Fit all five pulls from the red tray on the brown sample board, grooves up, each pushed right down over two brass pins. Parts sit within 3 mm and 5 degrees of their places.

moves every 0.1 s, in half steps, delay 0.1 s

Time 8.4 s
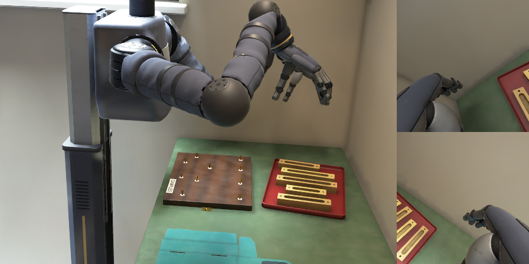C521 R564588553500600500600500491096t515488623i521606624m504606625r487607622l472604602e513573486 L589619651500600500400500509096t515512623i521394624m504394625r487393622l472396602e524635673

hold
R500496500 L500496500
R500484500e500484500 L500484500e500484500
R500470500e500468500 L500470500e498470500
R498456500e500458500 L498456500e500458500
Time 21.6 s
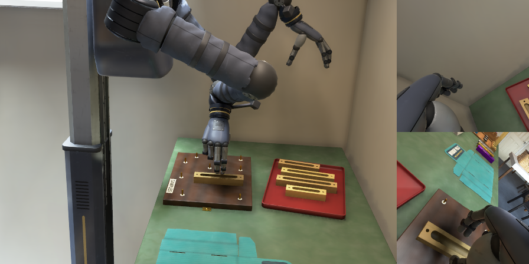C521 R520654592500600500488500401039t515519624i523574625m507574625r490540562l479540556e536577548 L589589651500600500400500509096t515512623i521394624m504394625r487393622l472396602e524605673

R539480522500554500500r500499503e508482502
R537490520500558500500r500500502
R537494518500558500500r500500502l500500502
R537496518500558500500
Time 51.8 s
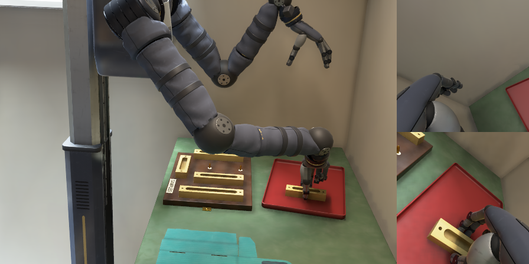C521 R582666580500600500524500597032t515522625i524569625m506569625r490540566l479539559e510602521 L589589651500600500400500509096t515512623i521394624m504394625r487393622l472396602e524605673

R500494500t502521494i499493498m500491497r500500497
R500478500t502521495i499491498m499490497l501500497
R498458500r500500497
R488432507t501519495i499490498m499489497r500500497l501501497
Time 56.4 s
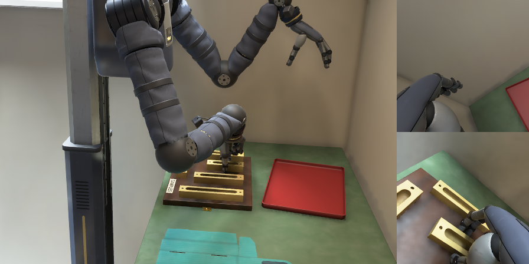C521 R525663615500600501509498600038t515521624i524574625m506574625r490542556l478542551e489614520 L589589651500600500400500509096t515512623i521394624m504394625r487393622l472396602e524605673

Rr500499508l500499504
Rt500499500l500499503
R500480500l500500502
R500452500r500500502e516490493
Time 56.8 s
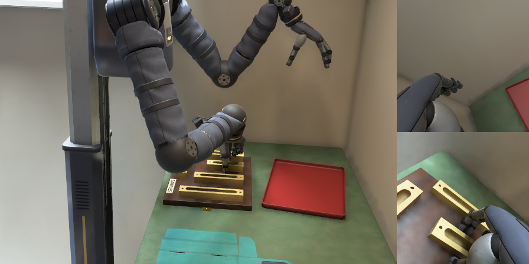C521 R525663615500600501509499600046t515517624i524577625m506578625r490541564l478540556e489614520 L589589651500600500400500509096t515512623i521394624m504394625r487393622l472396602e524605673

R490426500r500500502l500500502e520486491
R478412503
R464410504l500500502e492508508
R452416506e465526530
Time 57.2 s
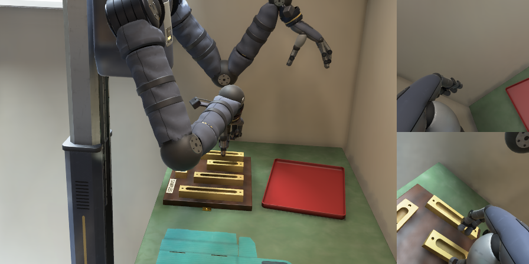C521 R523649615500600502509498600046t515516624i524577625m506578625r490541566l478540557e492612519 L589589651500600500400500509096t515512623i521394624m504394625r487393622l472396602e524605673

R452432506l501499502e456532538
R460450504e462526536
R476472501e477516525
Re491508512
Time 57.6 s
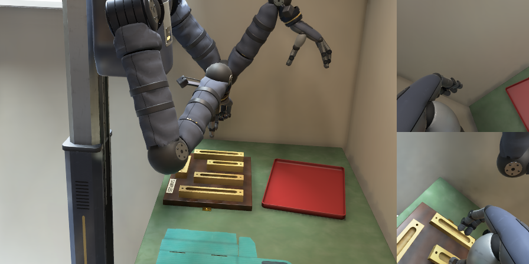C521 R513633616500600502509498600046t515516624i524577625m506578625r490541566l479539560e484618525 L589589651500600500400500509096t515512623i521394624m504394625r487393622l472396602e524605673

hold
hold
hold
hold
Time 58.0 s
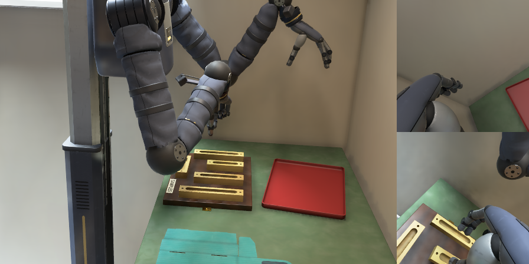C521 R513633616500600502509498600046t515516624i524577625m506578625r490541566l479539560e483619526 L589589651500600500400500509096t515512623i521394624m504394625r487393622l472396602e524605673

hold
hold
hold
hold
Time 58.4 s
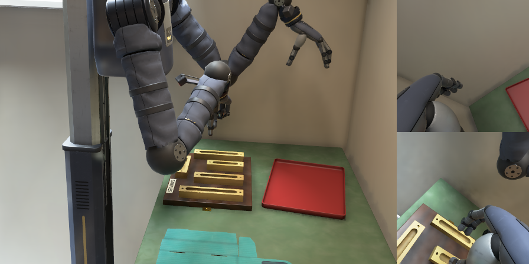C521 R513633616500600502509498600046t515516624i524577625m506578625r490541566l479539560e483619527 L589589651500600500400500509096t515512623i521394624m504394625r487393622l472396602e524605673

hold
hold
hold
hold
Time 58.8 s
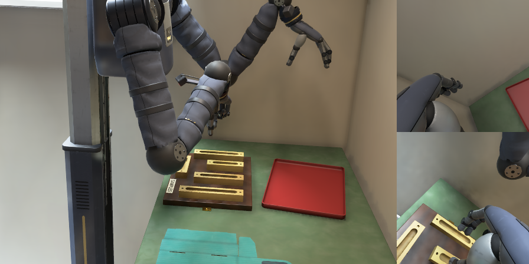C521 R513633616500600502509498600046t515516624i524577625m506578625r490541566l479539560e483619527 L589589651500600500400500509096t515512623i521394624m504394625r487393622l472396602e524605673

done
